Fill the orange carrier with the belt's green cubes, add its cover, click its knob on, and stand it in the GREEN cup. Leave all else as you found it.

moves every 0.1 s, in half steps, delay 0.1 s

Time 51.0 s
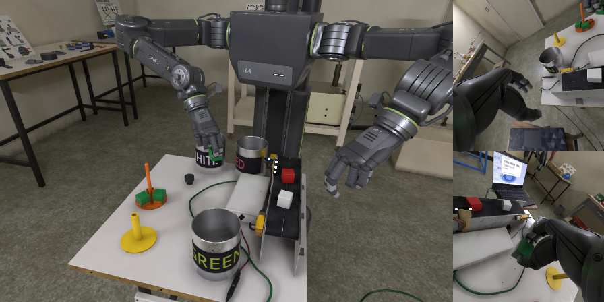C529 R490589412515599504530499404025t513519604i520557605m506557605r491536547l482535543e425525484 L555573352500600500593500536044t513489604i520432606m505432605r492466555l481466549e629520410

R437498523502546501500
R437496523502546501500
R439496524500546500500
R439498524500548500500
R440498523500548500500
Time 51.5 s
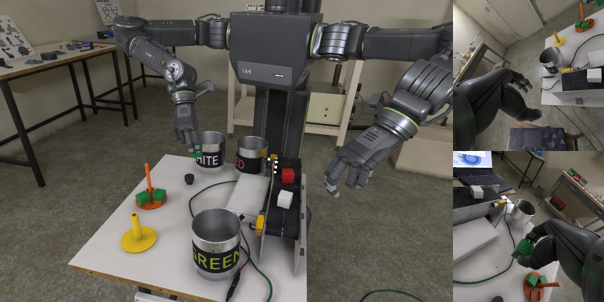C529 R478588416516599500499500400025t513519604i520557605m506557605r491536547l482535543e421527492 L555573352500600500593500536044t513489604i520432606m505432605r492466555l481466549e629520410

R441498521500548500500
R441500521502548501500e489504527
R443506522502546501500e490502523
R443512522502546501500
R449516521500546500500
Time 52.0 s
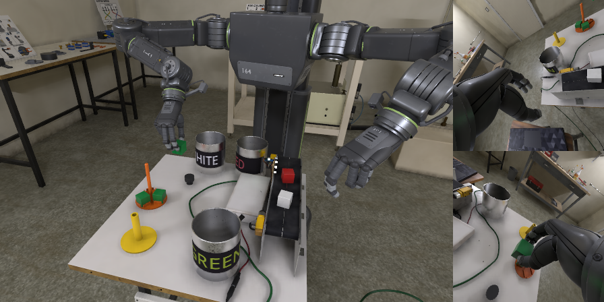C529 R466589420515599495465500406025t513519604i520557605m506557605r491536547l482535543e418528500 L555573352500600500593500536044t513489604i520432606m505432605r492466555l481466549e629520410

R449518521500546500500
R450518520499546502500
R449518521500546503500
R449518521500544503500
R447518520500544500500e498508509
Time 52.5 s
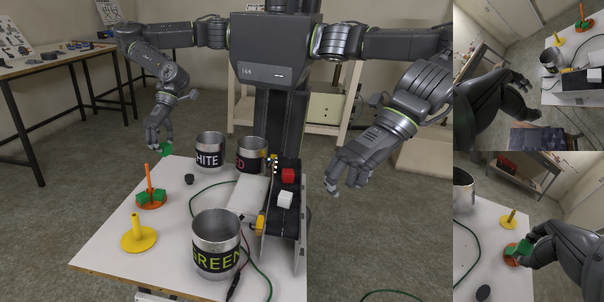C529 R455593424512599490436500423025t513519604i520557605m506557605r491536547l482535543e417531503 L555573352500600500593500536044t513489604i520432606m505432605r492466555l481466549e629521410

R449520521500546500500e499496502
R449520521500546500500e501488496
R450520523502546501500e499484494
R453516522502542501500e503484490
R467510517502530501500e503486490
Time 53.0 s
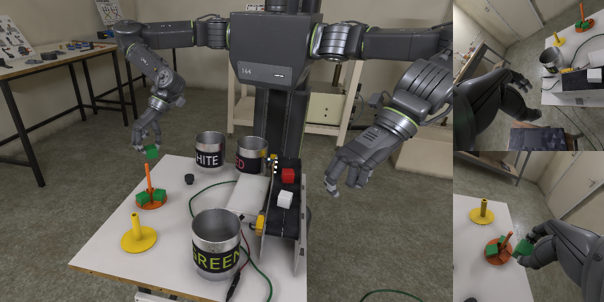C529 R444597428509599487414501448025t513519604i520557605m506557605r491536547l482535543e417531504 L555573352500600500593500536044t513489604i520432606m505432605r492466555l481466549e629520410

R483504510
R495500504499506502500
hold
hold
hold
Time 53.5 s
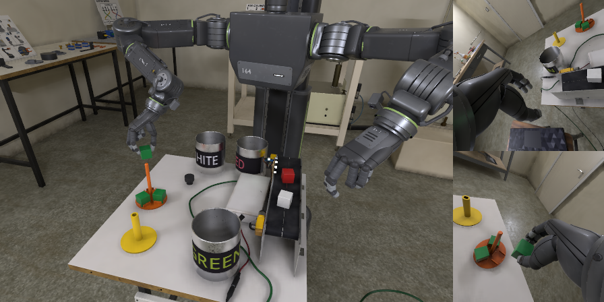C529 R440598429506599486410500457025t513519604i520557605m506557605r491536547l482535543e417529504 L555573352500600500593500536044t513489604i520432606m505432605r492466555l481466549e629520410

R504528495500506500500e507504475
R506556489500514500500e516512449
R506580482500518500500e520530440
R507584480500518500500e524538438
R507576478500514500500
R508564476
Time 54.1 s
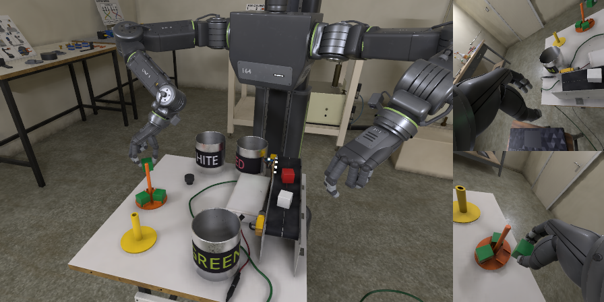C529 R441609426505599486406500465025t513519604i520557605m506557605r491536547l482535543e420533495 L555573352500600500593500536044t513489604i520432606m505432605r492466555l481466549e629520410

R509554474
R509550474
R506534482
hold
R501504498
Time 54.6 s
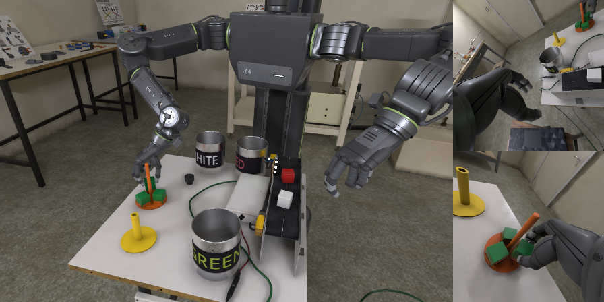C529 R443622421505599486405500469025t513519604i520557605m506557605r491536547l482535543e424541487 L555573352500600500593500536044t513489604i520432606m505432605r492466555l481466549e629521411

hold
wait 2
R498500506
R497500508500502500500
R497504508
R498506506
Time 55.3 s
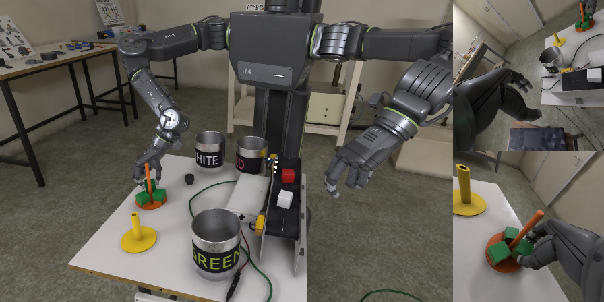C529 R443622421505599486405500469025t513519604i520557605m506557605r491536547l482535543e424541487 L555573352500600500593500536044t513489604i520432606m505432605r492466555l481466549e629521411

R499508504
R500510503
R499510502
R500510500
R499510502
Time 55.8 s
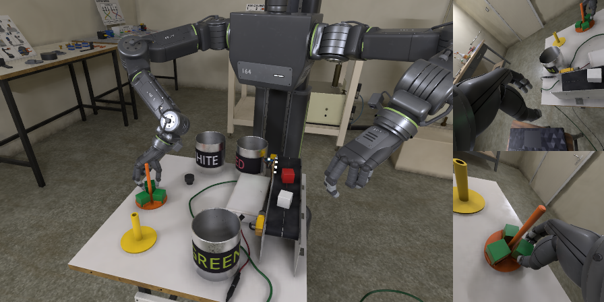C529 R443624421505599486405500469025t513519604i520557605m506557605r491536547l482535543e424542487 L555573352500600500593500536044t513489604i520432606m505432605r492466555l481466549e629521410

R499510502
R499506502
hold
hold
hold
